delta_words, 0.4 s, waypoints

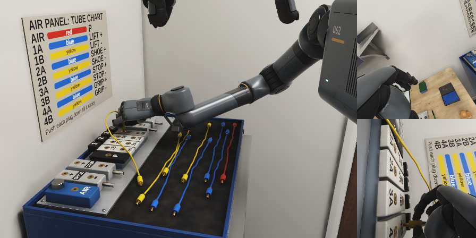R -188 394 1000, -58 63 52, -80 -32 -50, 0, tips 15 34 108, 25 56 110, 6 45 63, -14 43 56. L 42 11 321, 0 100 0, 100 0 -1, 96, tips 17 13 122, 29 -106 123, 6 -107 125, -18 -107 121. Base. Camera 453, 0 35 94, 100 0 0

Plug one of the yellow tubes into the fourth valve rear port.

R right 2 down 8 near 2 tipaway 0t504511495i499490494m500500500r500500500 L right 0
